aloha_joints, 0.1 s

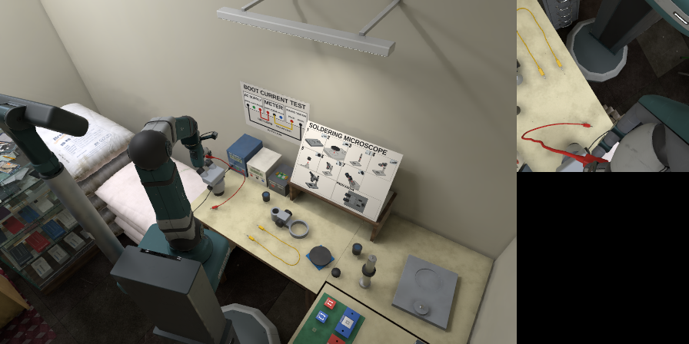R joints -17 -4 130 42 -156, 448 90 1234, 75 -2 -66, -65 14 -75, 1, tips 16 35 124, 16 57 126, 7 45 62. Torso joints 809. Base. Camera -416 -466 2156, 64 26 -72, 28 -96 -9
[-0.297, -0.075, 2.267, 0.728, -2.725, 0.01, 0.016, 0.035, 0.124, 0.016, 0.057, 0.126, 0.007, 0.045, 0.062, 0.809, 0.000, 0.000, 0.000]

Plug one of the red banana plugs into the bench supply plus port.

[-0.268, -0.045, 2.287, 0.687, -2.738, 0.00, 0.017, 0.045, 0.121, 0.017, 0.048, 0.123, 0.007, 0.045, 0.062, 0.809, 0.000, 0.000, 0.000]
